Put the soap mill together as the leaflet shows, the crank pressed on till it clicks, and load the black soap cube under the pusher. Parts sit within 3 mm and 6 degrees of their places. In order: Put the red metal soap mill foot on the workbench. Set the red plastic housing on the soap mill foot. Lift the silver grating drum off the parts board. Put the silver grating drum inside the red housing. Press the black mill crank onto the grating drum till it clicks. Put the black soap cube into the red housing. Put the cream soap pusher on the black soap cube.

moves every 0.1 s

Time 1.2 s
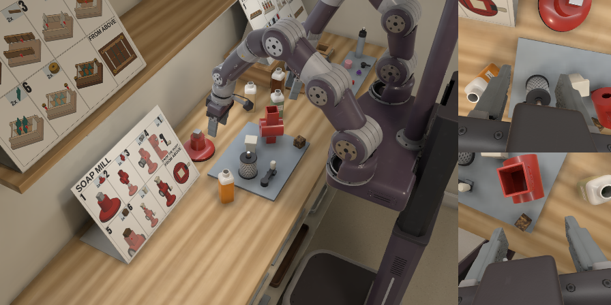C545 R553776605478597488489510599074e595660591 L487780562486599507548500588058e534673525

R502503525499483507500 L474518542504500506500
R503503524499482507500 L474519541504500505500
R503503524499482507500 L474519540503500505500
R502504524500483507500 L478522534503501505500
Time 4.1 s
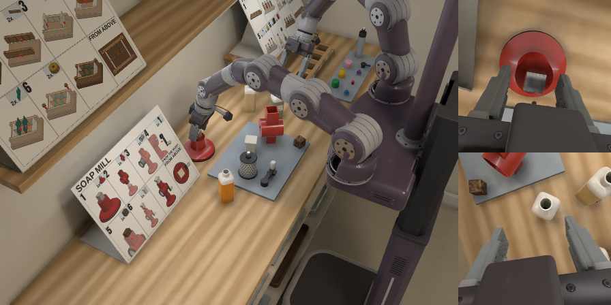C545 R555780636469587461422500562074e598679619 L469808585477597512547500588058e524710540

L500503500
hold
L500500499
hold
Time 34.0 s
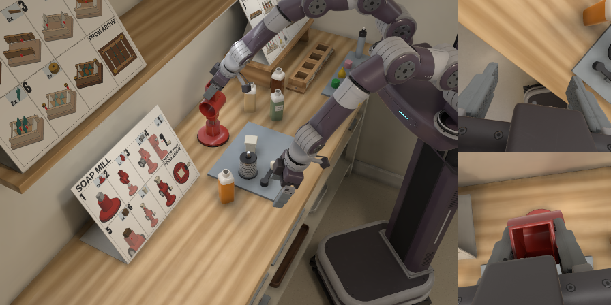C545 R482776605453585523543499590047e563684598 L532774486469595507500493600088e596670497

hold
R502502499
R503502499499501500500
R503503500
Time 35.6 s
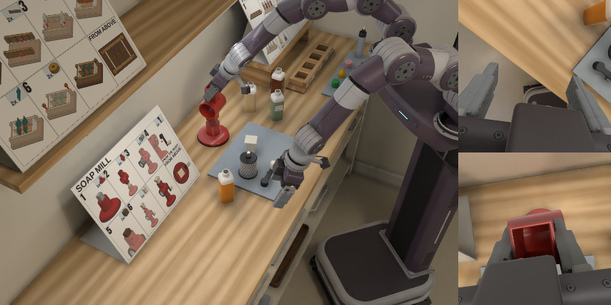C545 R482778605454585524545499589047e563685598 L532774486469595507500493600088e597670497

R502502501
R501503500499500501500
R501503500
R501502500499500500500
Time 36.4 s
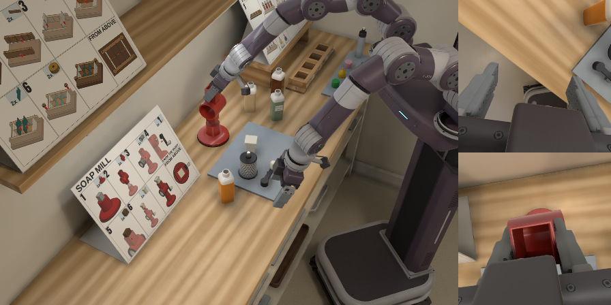C545 R482779605454585524546500589047e563686598 L532774486469595507500493600088e596670497

R501502500499501500500
R501502500
R501500500500500500500
R502500500
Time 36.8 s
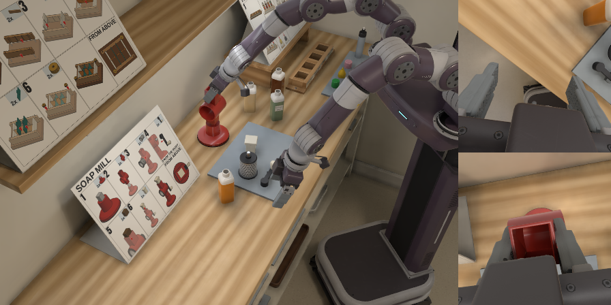C545 R482780606454586524547500588047e562687598 L532774486469595507500493600088e597670497

R502500500
R502502500
R501503500
R501504500
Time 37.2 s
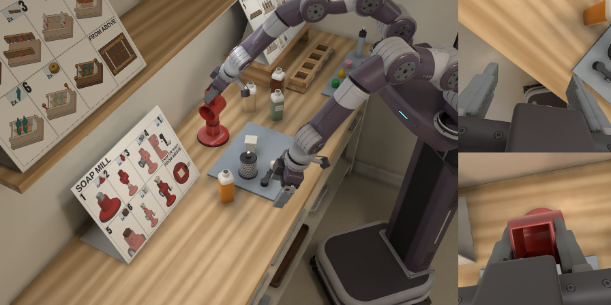C545 R482781606454586524547501588047e562688598 L532774486469595507500493600088e597670497

R501504500
R502503500
R502503500500500500500
R502503500500501499500
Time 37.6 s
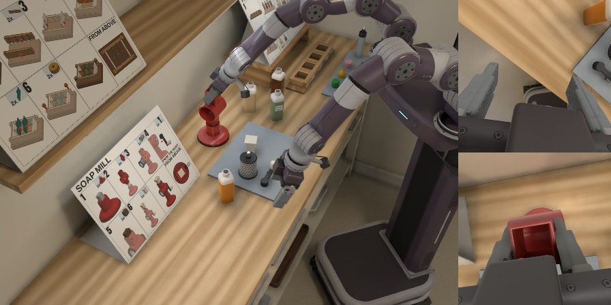C545 R482782605454586524548500588047e562688598 L532774486469595507500493600088e596670497

R502504500
hold
hold
R502501500
R502502500
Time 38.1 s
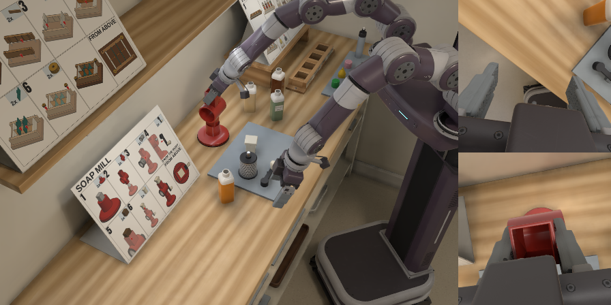C545 R482782605455586524548500588047e562689598 L532774486469595507500493600088e596670497

hold
R502503500
R501499500500500500500
hold
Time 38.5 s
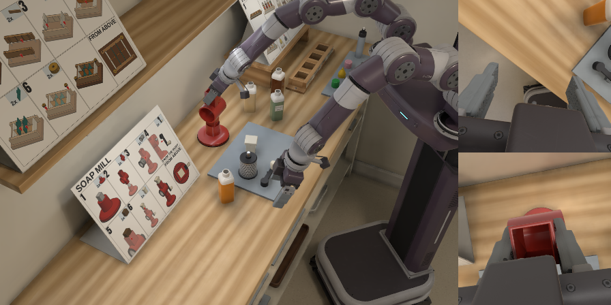C545 R482782605455586524548500588047e562689598 L532774486469595507500493600088e596670497

hold
hold
hold
R501499500500500500525
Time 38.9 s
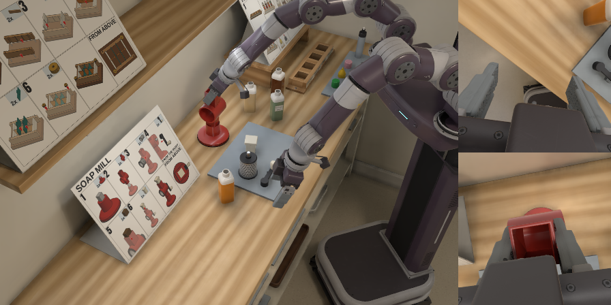C545 R482782605455586524548500588052e562689598 L532774486469595507500493600088e597670497

hold
hold
hold
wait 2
R509485497
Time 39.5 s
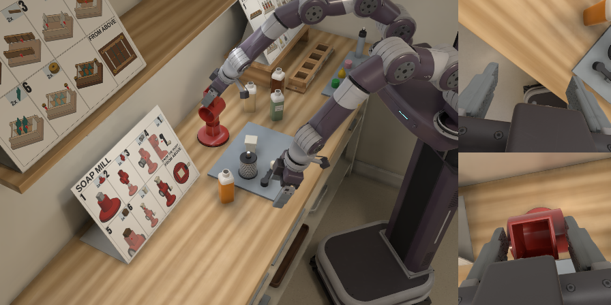C545 R481782605455586524548500588072e562689598 L532774486469595507500493600088e597670497

R516470493
R522459488
R525460483500500500516
R527478473500498500500
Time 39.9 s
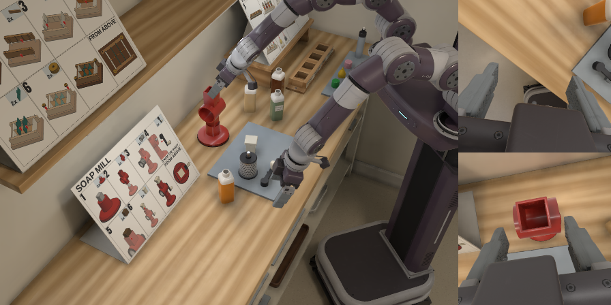C545 R489768601454586524547500588084e569675596 L532774486469595507500493600088e597670497

R528502463500497500500
R529518458501496500500
R529523457501496500500
R529525457500496500500
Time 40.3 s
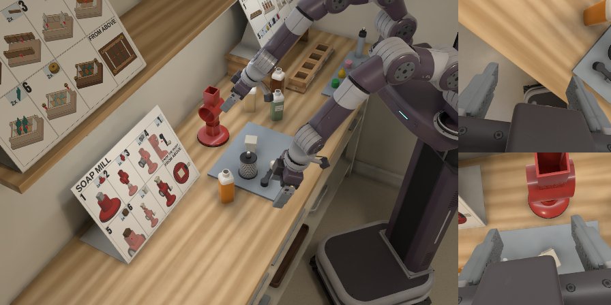C545 R500773585453585523543500590088e576676587 L532774486469595507500493600088e596670497

R528525459500496500500
R529526459500496500500
R529525459500496500500
R529525458499495500500
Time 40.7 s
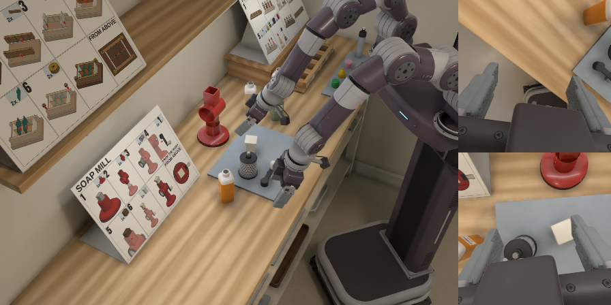C545 R512784568451585521538499592088e581683578 L532774486469595507500493600088e596670497

R526525460499495500500
R520529467500496500500
R511532477
R502529489
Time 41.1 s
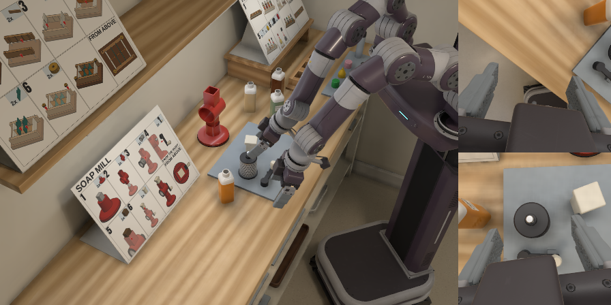C545 R520794554450585519534499594088e584693569 L532774486469595507500493600088e596670497

R495521499499499500500
R495510502
R499502502
hold
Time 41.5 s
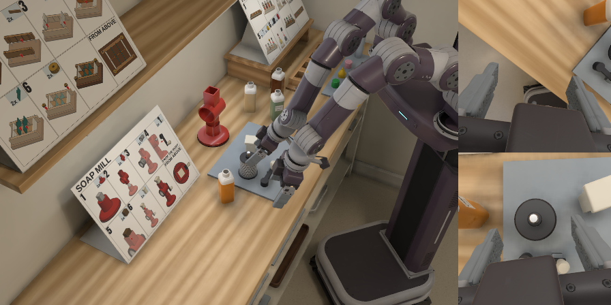C545 R519802553450585518533499594088e582698568 L532774486469595507500493600088e596670497

R501499501
R499501501
R492510505
R486518508
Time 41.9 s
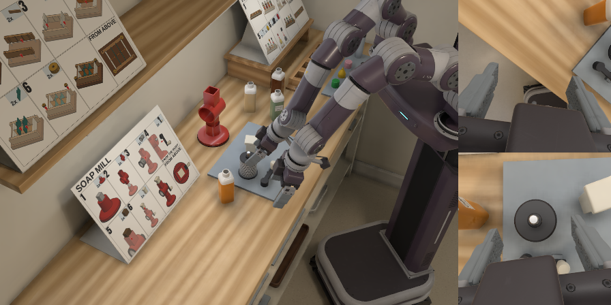C545 R517803553450585518533500594088e581700569 L532774486469595507500493600088e596670497

R488519507
R492513504
R497507502
R499503501
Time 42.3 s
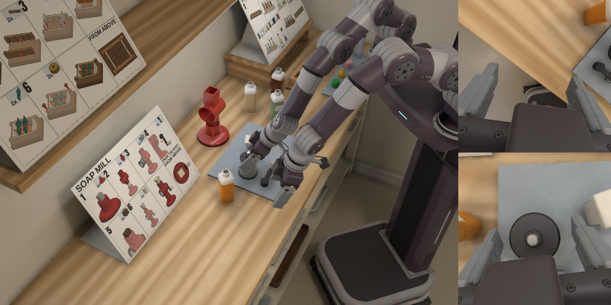C545 R513810555450585518533499594088e578706569 L532774486469595507500493600088e597670497

R500501501
hold
hold
hold
R501499501499500501460
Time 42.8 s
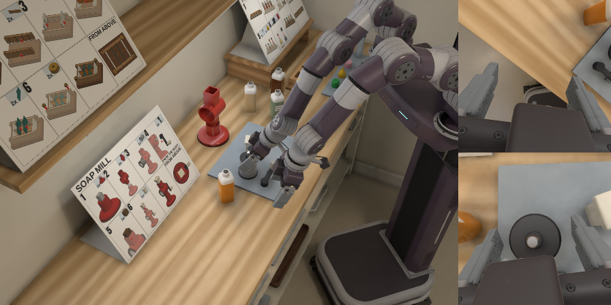C545 R513810555450585518533500594088e578707569 L532774486469595507500493600088e596670497

R501499501500500501460
R501499501500500500460
R501500501500500500460
R501500501500500500490
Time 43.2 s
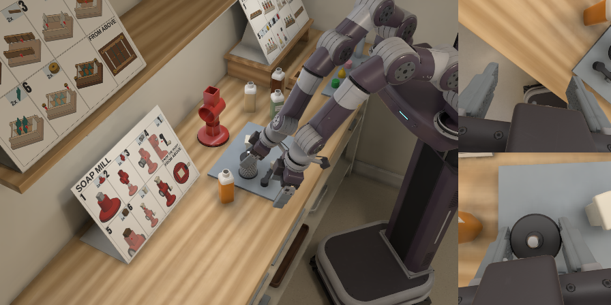C545 R513810555449585517533500594059e578707570 L532774486469595507500493600088e596670497

R501499500500500500490
R501499501500500500490
hold
hold
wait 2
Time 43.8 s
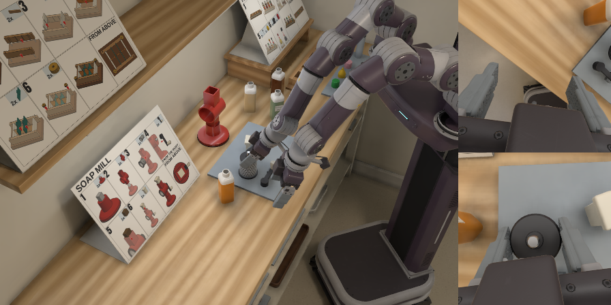C545 R513810555449584517533500594059e578707570 L532774486469595507500493600088e596670497

R501482501500500499500 L503492510501507503500
R502464503499500498500 L504485519502514505500
R505454512496502494500e495450510 L504481523503517507500e505494502
R508455523494503489500 L505482524503518507500
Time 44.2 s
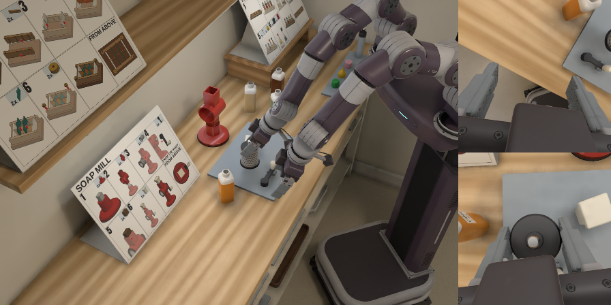C545 R514797558454588515534502594059e578695572 L533769493464592516520490598088e599666498

R508457529493505486500 L504483524503518507500
R506460531492506484500 L503485524503518506500
R502466528493509484500 L504488523504517506500
R498470523494511485500 L505490523504517506500
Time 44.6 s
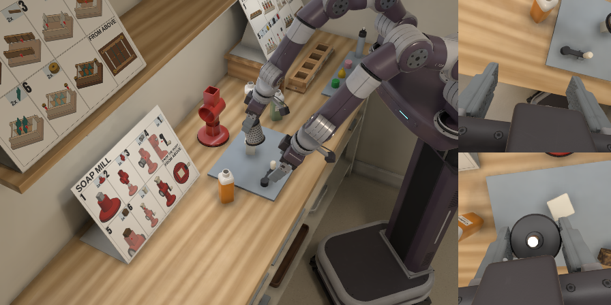C545 R515782570475597509544503590059e573675581 L534763503462588529544490589088e603663499

R496476517495512486500 L506493522504518506500
R496479512495513487500 L506495522504518507500
R500481506493514489500 L506499523503518507500
R503480499491514491500 L506502524503518507500
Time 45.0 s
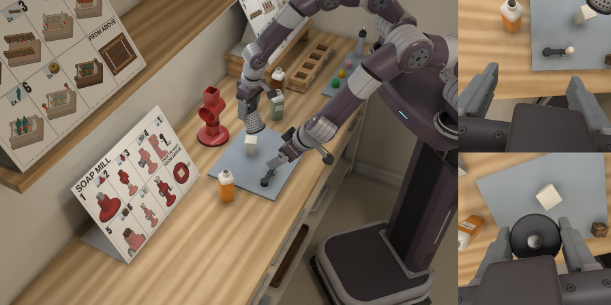C545 R514773574494600503560501580059e569672587 L536762512463583543567492574088e604664500

R509481492488513493500 L507505524503517506500
R514483486486512495500 L507507522504517506500
R518485481484512497500 L507509522504518506500
R519488478483510498500 L507510522504517507500
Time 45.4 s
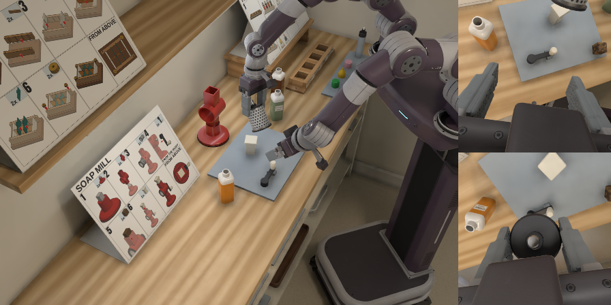C545 R519768569499599487572510569059e572667591 L538765521468578554582495557088e602668501

R520494474482509498500 L507510522503517507500
R520500471482507497500 L507509521503516506500
R520508467481505497500 L505505514502511504500
R519514465481502496500
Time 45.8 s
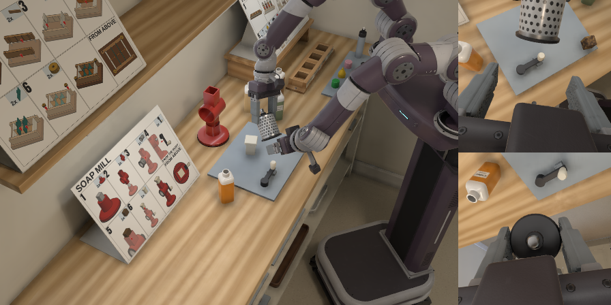C545 R527769555500591460580524555059e574665591 L540769529474573563593500537088e599674502

R520519463480501496500
R518519465481501496500
R512512478488501498500
R506504492495500499500
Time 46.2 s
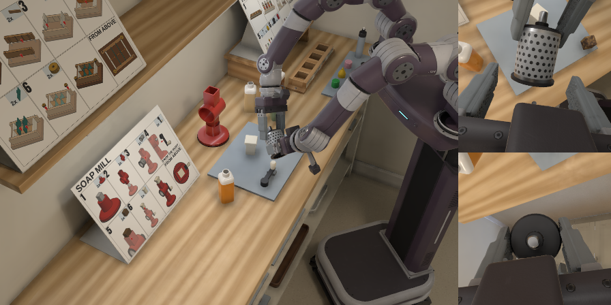C545 R533775544504581442581531549059e572674590 L540769529474573563593500538088e599674502

hold
hold
hold
hold
L501500500
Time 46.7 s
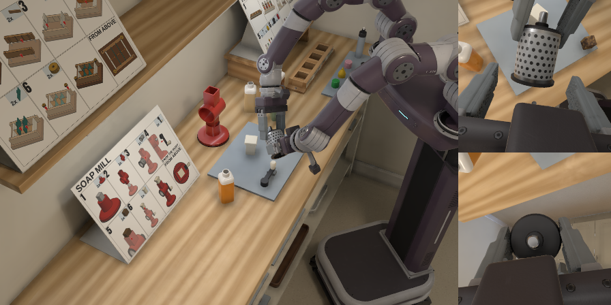C545 R533775544504581442581531549059e572674590 L540769529474573563593500538088e599674502

hold
L501500500
hold
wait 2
L497511511500499500500
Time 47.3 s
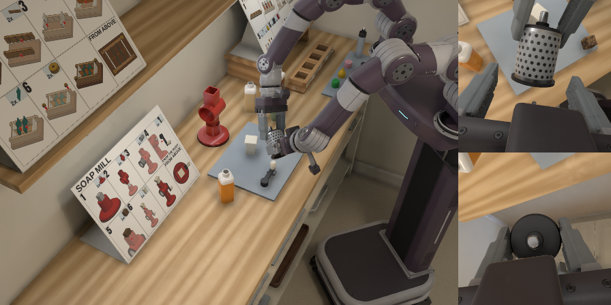C545 R533775544504581442581531549059e572674590 L539770529474573563593500538088e599674502

L494521520
L494523521
L495516516
L497510510
